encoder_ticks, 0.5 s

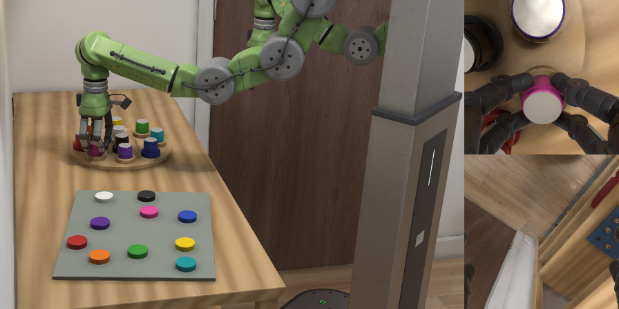R joints -17 -36 89 65 105 165 32, 410 -97 140, 0 0 -100, 0 100 0, 126, tips 18 -74 147, 18 74 147, -18 74 147, -18 -74 147. L joints 27 21 30 55 131 134 39, 540 434 46, 0 0 -100, -44 90 0, 13, tips 20 15 145, 18 -14 145, -18 -14 145, -18 15 145. Torso joints 682. Base. Camera -798 1706 802, 54 -75 -39, -80 -60 5
1855,1638,3060,2793,3239,3926,2408,126,18,-74,147,18,74,147,-18,74,147,-18,-74,147,2358,2282,2392,2670,3535,3568,2496,13,20,15,145,18,-14,145,-18,-14,145,-18,15,145,682,0,0,2048

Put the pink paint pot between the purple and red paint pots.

1855,1638,3060,2793,3239,3926,2408,126,18,-74,147,18,74,147,-18,74,147,-18,-74,147,2359,2282,2389,2671,3539,3563,2499,30,19,26,146,18,-26,146,-18,-25,146,-18,25,146,682,0,0,2048
